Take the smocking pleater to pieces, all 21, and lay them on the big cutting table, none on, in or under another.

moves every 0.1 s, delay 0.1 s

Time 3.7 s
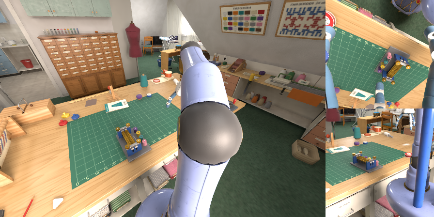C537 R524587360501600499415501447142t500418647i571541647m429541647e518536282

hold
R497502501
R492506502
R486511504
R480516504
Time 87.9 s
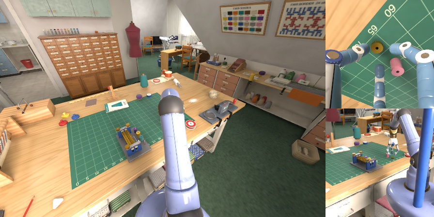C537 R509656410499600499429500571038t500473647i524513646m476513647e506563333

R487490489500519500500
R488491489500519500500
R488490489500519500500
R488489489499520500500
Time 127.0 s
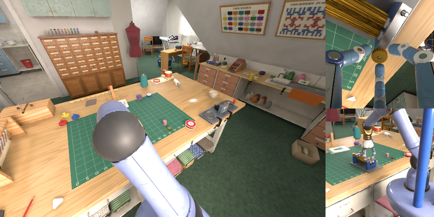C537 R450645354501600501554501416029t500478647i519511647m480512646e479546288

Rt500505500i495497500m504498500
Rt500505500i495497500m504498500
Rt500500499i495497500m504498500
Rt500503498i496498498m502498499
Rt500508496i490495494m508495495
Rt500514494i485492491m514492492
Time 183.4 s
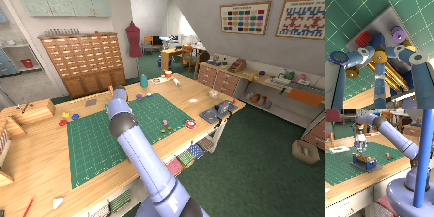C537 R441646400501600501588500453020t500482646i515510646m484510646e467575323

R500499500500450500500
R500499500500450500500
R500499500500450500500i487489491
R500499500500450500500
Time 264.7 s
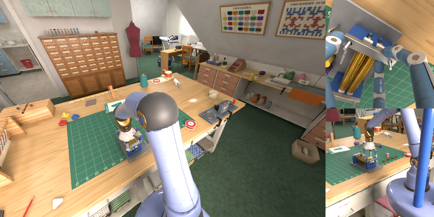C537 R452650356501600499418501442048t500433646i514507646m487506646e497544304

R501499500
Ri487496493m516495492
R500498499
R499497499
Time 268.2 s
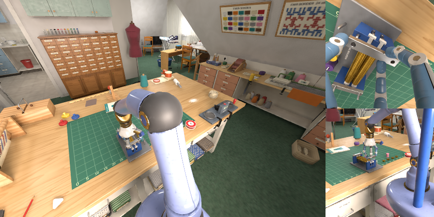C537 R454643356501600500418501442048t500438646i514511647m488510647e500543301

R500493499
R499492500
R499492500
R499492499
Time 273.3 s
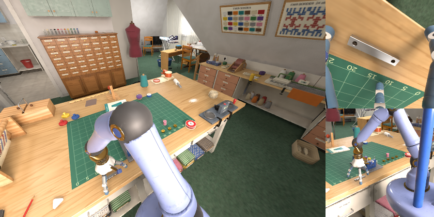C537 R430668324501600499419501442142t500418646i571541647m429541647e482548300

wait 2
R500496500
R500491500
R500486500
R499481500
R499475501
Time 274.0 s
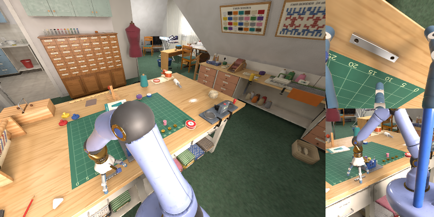C537 R430664324501600500418501442142t500418646i571541647m429541647e485546298

R498470503
R493468508
R488467515
R484468524
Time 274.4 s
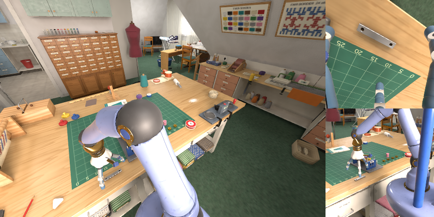C537 R427651326501600500419501442142t500418647i571541647m429541647e489544296

R484472530
R487479536
R493485541
R500493544
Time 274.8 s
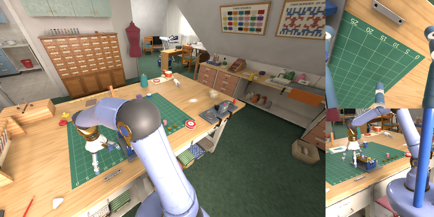C537 R422640340502600499419501442142t500418647i571541647m429541647e486547302

R504498545
R505500545
R506500545
R507500545
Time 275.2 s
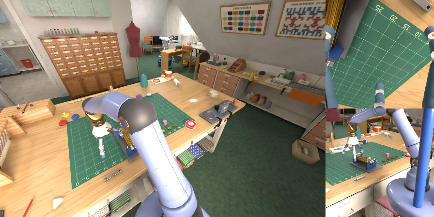C537 R423639356502600499419501442142t500418647i571541647m429541647e484552309

R507500545
R506499544
R505499543
R505503540
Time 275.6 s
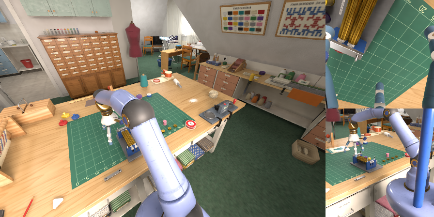C537 R426638378502600499419501442142t500418647i571541647m429541647e481563323

R505508533
R503515521
R501521510
R500520503
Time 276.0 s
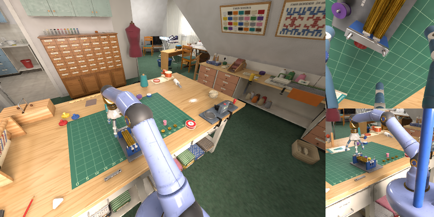C537 R427643390502600499419501442142t500418647i571541647m429541647e479571329

R500516501
R500510500
R500505500
hold
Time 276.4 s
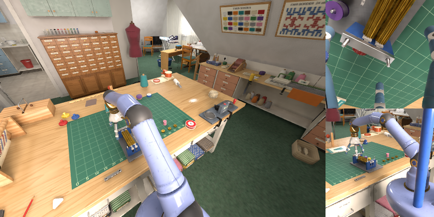C537 R427649390502600499419501442142t500418647i571541647m429541647e479572330

R500500500
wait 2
Rt500506500i496498500m505497500
R501500500
Ri496498500
Rt500503500i497498500m503498500
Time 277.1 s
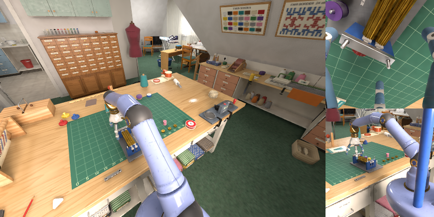C537 R428650390501600499419501442137t500424647i567539647m434538647e479571330

Rt500503500i497498500m503498500
Rt500503500i497498500m504498500
Rt500503500i497498500
Rt500503500i497498500m503498500
Rt500503500i497498500m503498500
Rt500498500i497498500m503498500
Ri497498499m503498499
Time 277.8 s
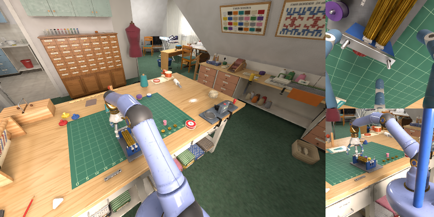C537 R428650390501600499419501442123t500426647i558534647m442533647e479571330

Ri497498499m503498499
Ri497498500m503498500
Ri496498500m505498500
Ri495498500m505497500
Ri496498500
Ri496498500m504497500
Ri496497500m505497500
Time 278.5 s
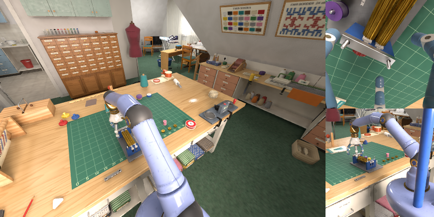C537 R428650390501600499419501442114t500426647i553531647m448530646e479571330

Ri496497500m505497500
Ri496497500m505498500
Ri495498500m505498500
Ri495498500m505498500
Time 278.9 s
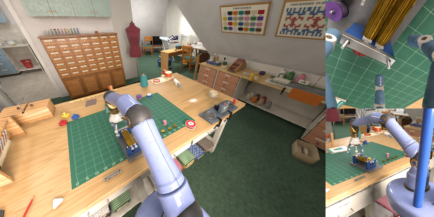C537 R428650390501600499419501442106t500426647i548527647m454527646e479571330

Ri495498500m505497500
Ri496497500m504497500
Ri496497500m504497500
Ri496497500m504497500
Ri496497500m504498500
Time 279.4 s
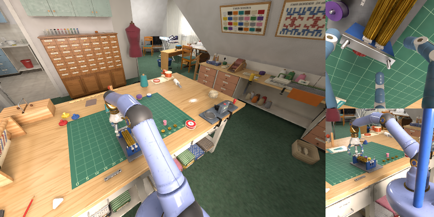C537 R428650390501600499419501442097t500425647i542524647m459523646e479571330

Ri496498500m504498500
Ri496498500m504498500
Ri496498500m504498500
Ri496498500m504498500
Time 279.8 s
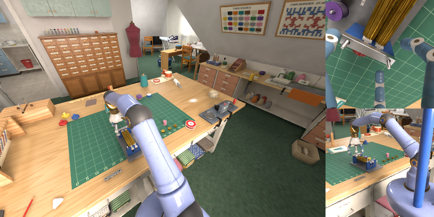C537 R428650390501600499419501442091t500425647i538522647m464521646e479571330

Ri496498500m504498500
Ri496498500m504498500
Ri496497500m504498500
Ri496497500m504497500
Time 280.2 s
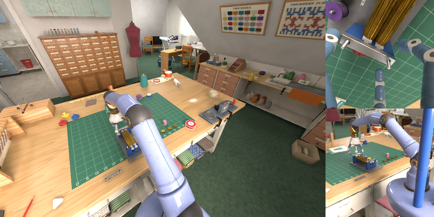C537 R428650390501600499419501442084t500425647i534520647m468519646e479571330

Ri496497500m504497500
Ri495498500m504498500
Ri495498500m504498500
Ri495498500m504498500
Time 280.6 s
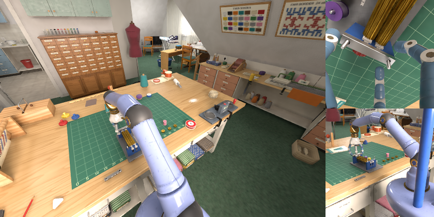C537 R428650390501600499419501442077t500425647i529517647m472516646e479571330

Ri496497500m504498500
Ri496497500m504498500
Ri496497500m504498500
Ri496498500m504498500
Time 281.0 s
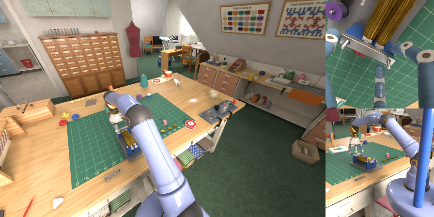C537 R428650390501600499419501442070t500425647i524514647m477514646e479571330

Ri495498500m504498500
Ri495498500m504497500
Ri496497500m504497500
Ri496497500m504497500
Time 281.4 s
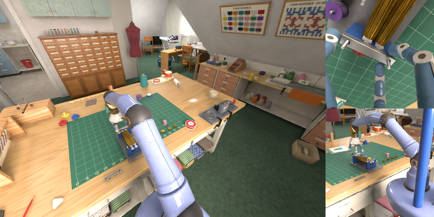C537 R428650390501600499419501442064t500425647i520512647m480512646e479571330

Ri496497500m504498500
Ri495497500m504498500
Ri495497500m504498500
Ri497499500m504498500
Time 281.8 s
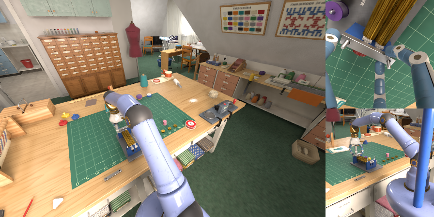C537 R427650390501600499419501442056t500425647i515508647m485509647e479571330

Rt500514500i496498498m503498498
Rt500518500i492496495m507496495
Rt500520500i488493492m512494493
Ri486493492m513494493
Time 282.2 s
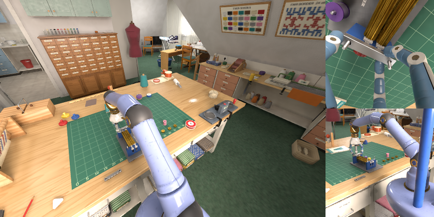C537 R428650390502600499418501442049t500433646i514507646m486507646e479571330

hold
Ri486495493
Ri486496493m513495494
R498499499
R499499500
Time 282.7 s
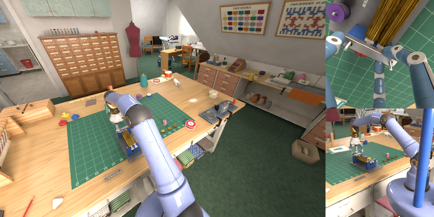C537 R428650391502600499418501442048t500434646i513506646m487507646e479571330

R500499500t500513501i487497494m513496494
R500498500
hold
R500497500
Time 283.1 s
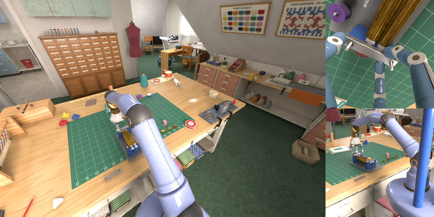C537 R429650391501600499419501442048t500436646i513508646m487508646e480571330

R500497500t500511501i486496493m514496493
R500496500
R500496500
R500495500i486496494m513496494
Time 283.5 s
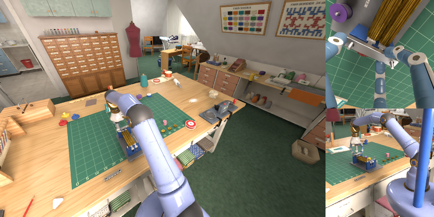C537 R429648391501600499419501442047t500437646i514509646m487509646e480571330

R501495500
R501495500
R500496499t500508500i484496492m514496493
R500497499
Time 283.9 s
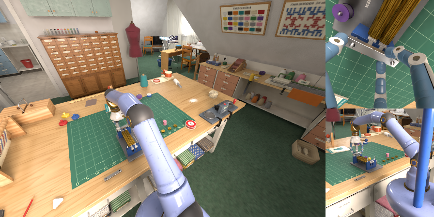C537 R429647391501600499419501442048t500438647i514510647m487510646e480571330

hold
Rt500507501i486496493m513496494
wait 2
R499499500i485496493m514496494
R499498500
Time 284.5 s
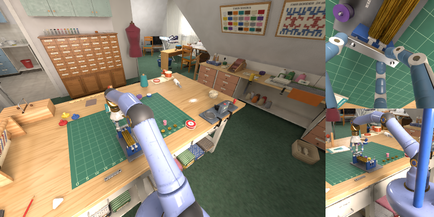C537 R429646391501600499419501442048t500438647i513510647m486510647e480571330

R499497500m514496493
R500495500m515496493
R500495500
R499495500
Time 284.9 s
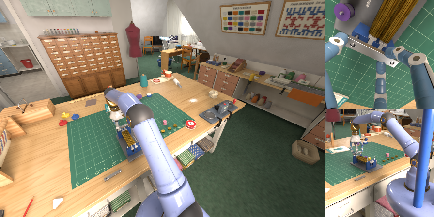C537 R429645392501600499419501442048t500438647i513510647m486510647e480571330

R499494500
R499494500
R500493500
R500493500
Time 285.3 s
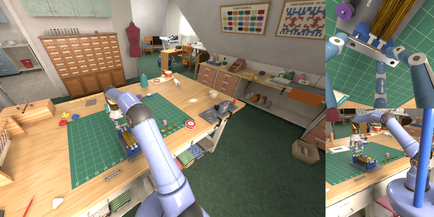C537 R429643392501600499419501442048t500438647i513511647m487511647e480570330

R500493499
R501493499
R501492500
R500491499
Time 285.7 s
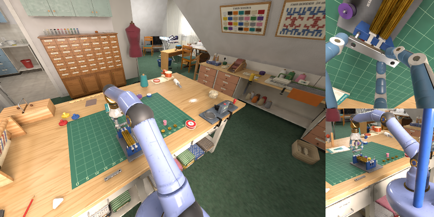C537 R429640391501600499419501442048t500438647i513511647m487511647e480570329

R496493494
R493495488
R490496484
R488498481
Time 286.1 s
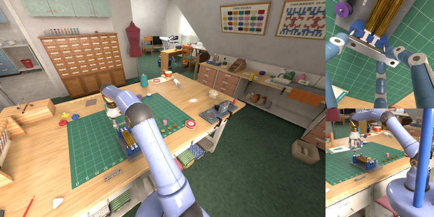C537 R426638387501600500419501442048t500438647i513511647m487511647e480567327

R484499476
R481498472
R480498470
R480498469
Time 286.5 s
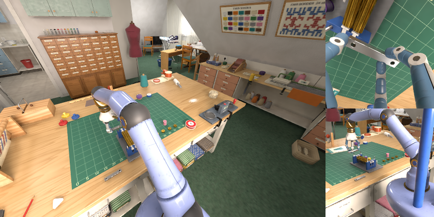C537 R419637376501600500419501442048t500438647i513511647m487511647e478564321

R481500466
R484502465
R487505465
R490505464
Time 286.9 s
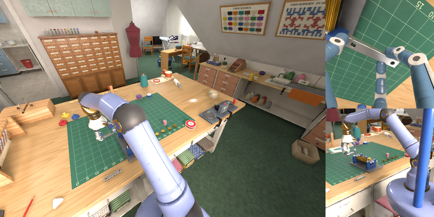C537 R412638361501600500418501442048t500438647i513511647m487511647e476559314

R491505463
R493505464
R493506464
R493507463
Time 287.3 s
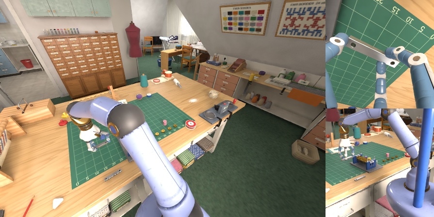C537 R408641345501600500418501442048t500438647i513511647m487511647e476555307

R493507463
R493507464
R492507464
R492508464
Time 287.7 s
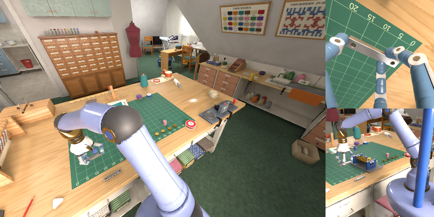C537 R405645330501600500419501442048t500438647i513511647m487511647e475553301

R492508464
R493507464
R493507463
R493508463
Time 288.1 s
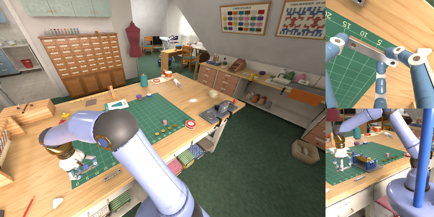C537 R401648314501600500418501442048t500439647i513511647m487511647e474552296

R495515468
R496521475
R498525485e489506495
R498525494
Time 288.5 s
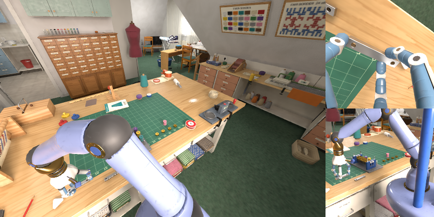C537 R400657303502600500418501442048t500439647i513511647m487511647e470553293

R499524498
R500521500
R501517500
R500512500i486495493m514496493
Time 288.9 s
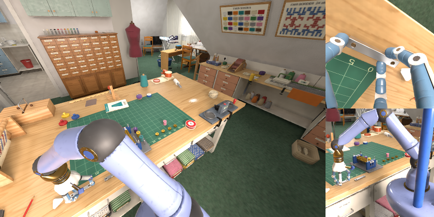C537 R399666303502600499419501442048t500439647i513511647m487511647e466556294

R500508500
R500504499
R500501499
hold
